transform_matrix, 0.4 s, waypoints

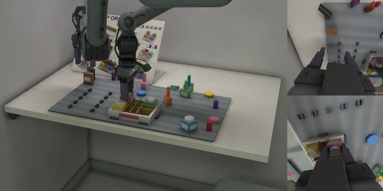R 278 127 66, 0 0 -100, 88 -47 0, 43. L 477 284 133, 0 0 -100, -61 -79 0, 66. Base. Camera -1319 312 767, 90 -14 -40, -14 -99 3
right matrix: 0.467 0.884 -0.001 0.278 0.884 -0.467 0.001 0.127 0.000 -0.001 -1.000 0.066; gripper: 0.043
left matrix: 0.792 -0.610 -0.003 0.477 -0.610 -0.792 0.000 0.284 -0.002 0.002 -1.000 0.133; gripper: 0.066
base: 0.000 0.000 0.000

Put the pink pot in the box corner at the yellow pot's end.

right matrix: 0.467 0.885 0.000 0.278 0.885 -0.467 0.001 0.127 0.001 -0.001 -1.000 0.057; gripper: 0.033
